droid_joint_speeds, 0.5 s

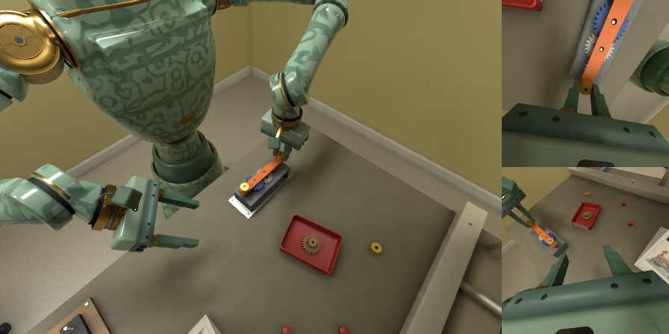R joints 49 74 -45 127 -114 51 -16, 483 -223 176, 51 58 -64, 75 -66 0, 66. L joints 108 22 -112 102 -111 84 -29, 469 80 93, 1 1 -100, -99 -13 -1, 21. Torso joints 285. Base. Camera 676 -265 588, -39 42 -82, 73 68 0

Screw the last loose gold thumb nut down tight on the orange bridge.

[0.00, 0.00, 0.00, 0.00, 0.00, 0.00, 0.00, 0.40, 0.12, -0.05, -0.15, 0.00, 0.17, -0.17, -2.09, 0.86, 0.000, 0.000, 0.000, 0.000]
